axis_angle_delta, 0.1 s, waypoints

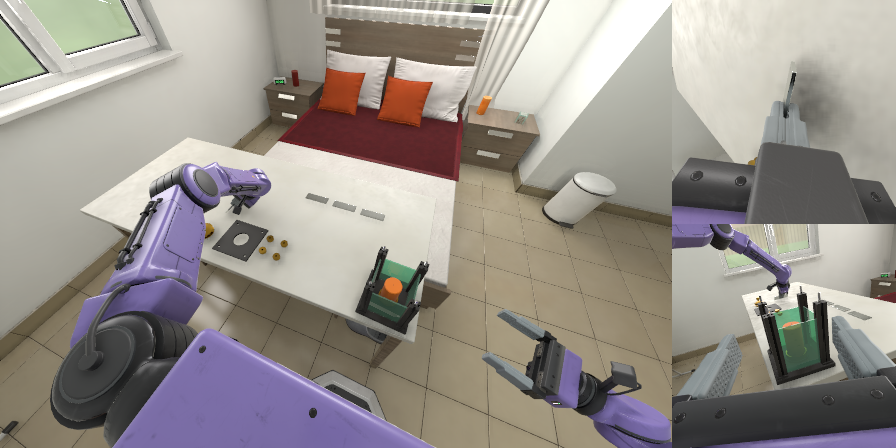R 356 -227 189, 28 96 4, 96 -28 0, 94. L 553 653 36, -2 70 -71, 2 -71 -70, 4. Base. Camera 120 30 688, 58 25 -77, 39 -92 0

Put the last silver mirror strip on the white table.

right position: 0.0 0.0 0.1; rotation: -0.92 -0.34 -0.17 0.4
left position: 0.0 0.0 -0.4; rotation: -0.69 0.18 0.70 0.2; gripper: 0.6
base: 0.0 0.0 0.0
